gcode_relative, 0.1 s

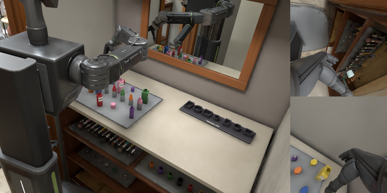R 635 35 990, 0 0 -100, 40 91 0, 81, tips 13 -10 103, 18 89 104, 3 90 105, -11 90 102, -24 88 86. L 148 116 713, 64 -73 22, -5 25 97, 81, tips 13 10 103, 18 -89 104, 3 -90 105, -11 -90 102, -24 -88 86. Base. Camera -572 -608 1621, 79 26 -56, 36 -93 8

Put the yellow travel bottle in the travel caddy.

M100 (base) 4.2 2.3 0.7
